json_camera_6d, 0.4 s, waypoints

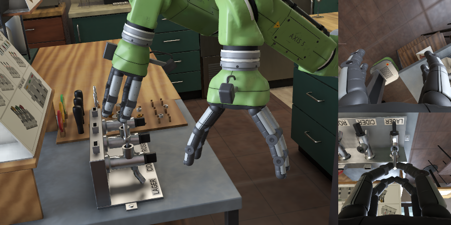R -109 0 834, -31 90 30, 18 36 -92, 4, tips 18 -9 147, 18 11 147, -18 6 145, -18 -6 145. L 108 78 667, 0 98 21, -92 -9 38, 126, tips 18 74 147, 18 -74 147, -18 -74 147, -18 74 147. Base. Camera 501, -7 -92 -38
{"right": {"position": [-0.109, 0.000, 0.834], "rotation": [0.935, 0.227, 0.271, 0.178, 0.361, -0.916], "gripper": 0.004, "thumb": [0.018, -0.009, 0.147], "index": [0.018, 0.011, 0.147], "middle": [-0.018, 0.006, 0.145], "ring": [-0.018, -0.006, 0.145]}, "left": {"position": [0.108, 0.078, 0.667], "rotation": [-0.392, 0.191, -0.900, -0.920, -0.086, 0.383], "gripper": 0.126, "thumb": [0.018, 0.074, 0.147], "index": [0.018, -0.074, 0.147], "middle": [-0.018, -0.074, 0.147], "ring": [-0.018, 0.074, 0.147]}, "base": [0.000, 0.000, 0.000]}

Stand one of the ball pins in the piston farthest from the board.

{"right": {"position": [-0.108, 0.013, 0.839], "rotation": [0.935, 0.228, 0.271, 0.178, 0.360, -0.916], "gripper": 0.000, "thumb": [0.018, 0.000, 0.143], "index": [0.018, -0.001, 0.142], "middle": [-0.018, -0.001, 0.142], "ring": [-0.018, 0.000, 0.142]}, "left": {"position": [0.108, 0.078, 0.667], "rotation": [-0.392, 0.190, -0.900, -0.920, -0.086, 0.383], "gripper": 0.126, "thumb": [0.018, 0.074, 0.147], "index": [0.018, -0.074, 0.147], "middle": [-0.018, -0.074, 0.147], "ring": [-0.018, 0.074, 0.147]}, "base": [0.000, 0.000, 0.000]}
